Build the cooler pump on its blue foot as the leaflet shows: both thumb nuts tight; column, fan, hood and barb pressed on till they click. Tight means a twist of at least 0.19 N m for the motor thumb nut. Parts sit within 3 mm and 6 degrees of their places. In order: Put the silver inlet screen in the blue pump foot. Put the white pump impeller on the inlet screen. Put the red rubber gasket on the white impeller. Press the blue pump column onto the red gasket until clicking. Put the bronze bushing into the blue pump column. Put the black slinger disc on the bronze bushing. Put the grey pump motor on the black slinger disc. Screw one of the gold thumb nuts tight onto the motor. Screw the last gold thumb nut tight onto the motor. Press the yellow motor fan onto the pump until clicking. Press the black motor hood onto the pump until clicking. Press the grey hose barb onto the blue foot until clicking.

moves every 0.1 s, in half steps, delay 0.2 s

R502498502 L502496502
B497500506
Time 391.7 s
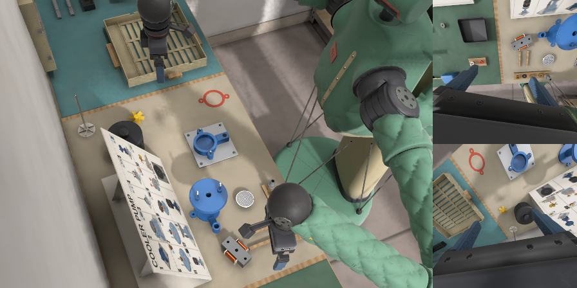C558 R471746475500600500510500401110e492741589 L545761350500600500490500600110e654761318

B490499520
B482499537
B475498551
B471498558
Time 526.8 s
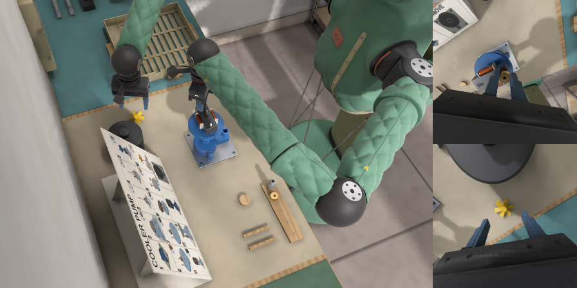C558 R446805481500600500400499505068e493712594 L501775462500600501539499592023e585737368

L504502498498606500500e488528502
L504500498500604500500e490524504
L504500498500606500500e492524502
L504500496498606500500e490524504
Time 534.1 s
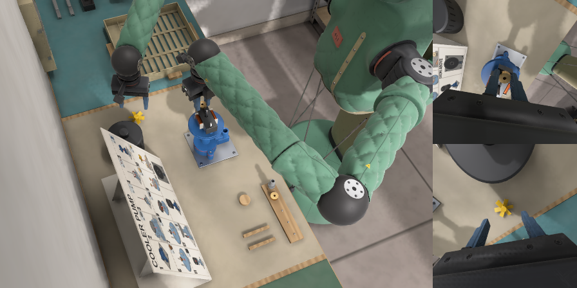C558 R447805481499600500400499505068e493712594 L501776462500600500589500545024e586734368

L502496496498610500500e486524504
L502496498498610500500e488524504
L502496498498610500500e488524506
L500496498498612500500e488524504
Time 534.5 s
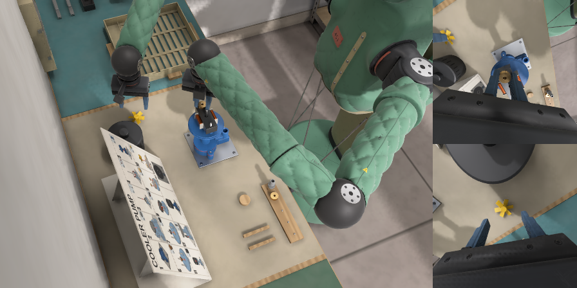C558 R447805481499600500400499505068e493712594 L502776462500600501594500465023e585738368

L500496498500610500500e488524504
L500496498500612502500e490522504
L500496498500610502500e490524504
L500496498500612502500e490524504
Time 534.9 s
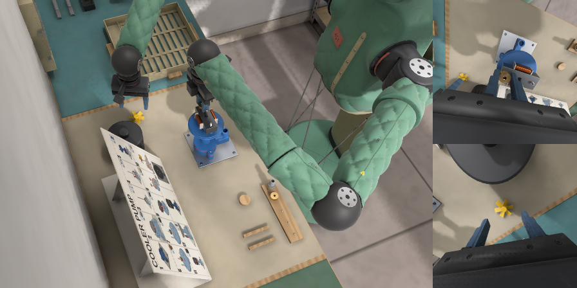C558 R447805481499600500400499505068e493712594 L502776462501600500539500408023e583742368

L500496498500612500500e490522504
L500496500500602500500e490522504
L500496500500566502500
L500496500500526502500
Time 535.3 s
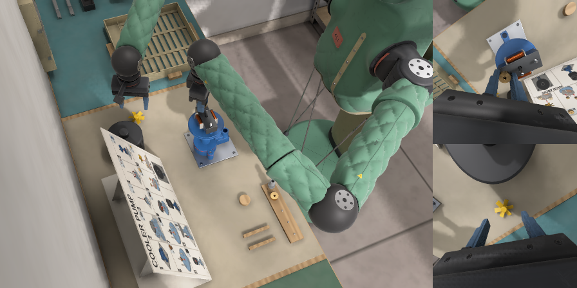C558 R447805481500600500400499505068e493712594 L502776462501600500460500408023e583746368

hold
hold
L502498502500500500500
hold
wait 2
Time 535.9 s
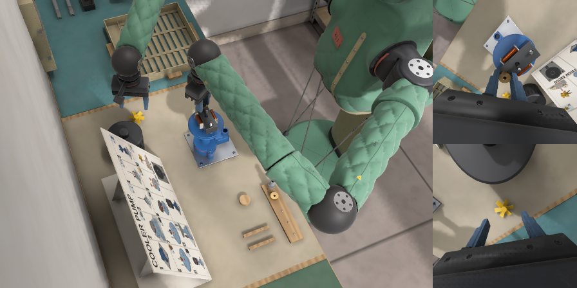C558 R447805481499600500400499505068e493712594 L502776462500600500442500419023e582747368

L502498502500500500500
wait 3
L502496502500492500514
L502496502498458500509
L500494500498422500500
L500494502500402500500e496490504
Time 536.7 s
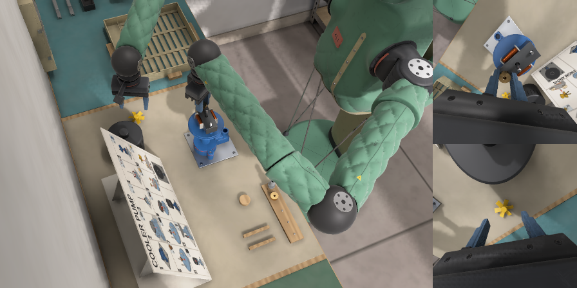C558 R447805481500600500400499505068e493712594 L502776461500600500446500416027e582747368

L500494502500394500500e498486504
L502496502500390500500e498486504
L502498502500388500500e498492504
L502496502500390500500e496490504
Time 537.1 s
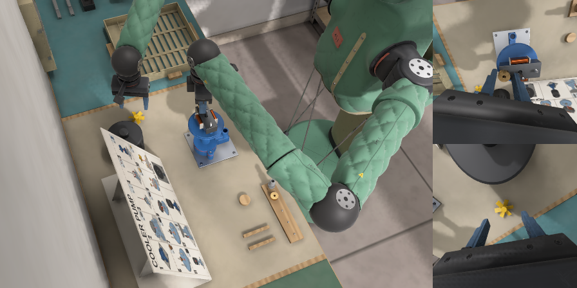C558 R447805481499600500400499505068e493712594 L502776461500600500506500400032e583744368

L502496502500390500500e496490504
L500494502500390500500e496488504
L502498504498388500500e496490506
L502496504498390500500e496490506
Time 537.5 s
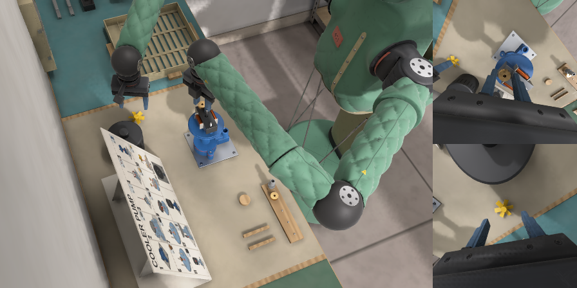C558 R447805481499600500400499505068e493712594 L502775461500600500583500444032e584740368

L502496504500388500500e498488504
L502496502500390500500e498488504
L502496502500390500500e498488504
L502498502500388500500e498488504
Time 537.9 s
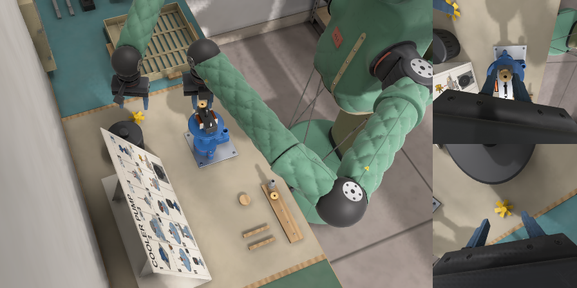C558 R447805481499600500400499505068e493712594 L502775461500600500598500522032e585736368

L502496502500388500500e496486506
L502498504500388500500e496488506
L502496504500390500500e496488506
L502496502500388500500e496486506
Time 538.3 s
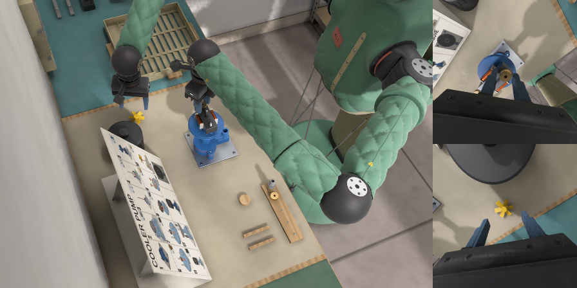C558 R447805481499600500400499505068e493712594 L502776461500600500558500581032e586732368

L502496502500390500500e498484506
L502498502500388500500e496484508
L502498502500388500500e496486508
L500496504500390500500e496484508
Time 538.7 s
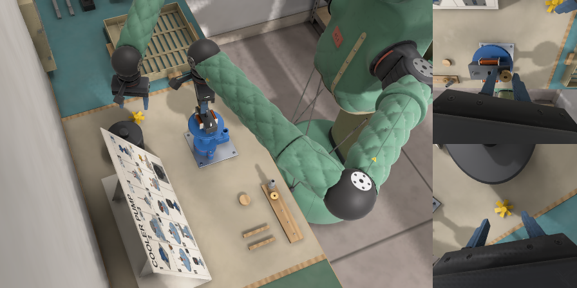C558 R447805481499600500400499505068e493712594 L502776461500600500471500596032e588727369

L500496502500388500500e496484508
L502496502498388500500e496482508
L502498502500390500500e496484508
L502496502500390502500e498482510
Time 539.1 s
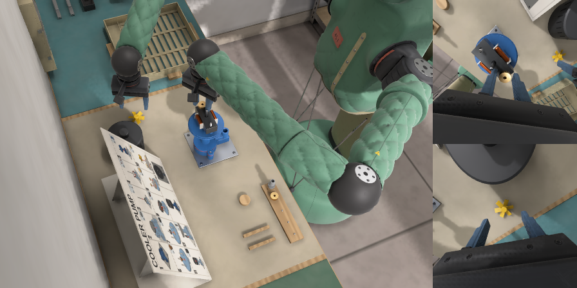C558 R447805481500600500400499505068e493712594 L502776461500600500410500544032e589722370

L502496502500388500500e498482510
L502496504500420500500
L502496502500464500500
hold
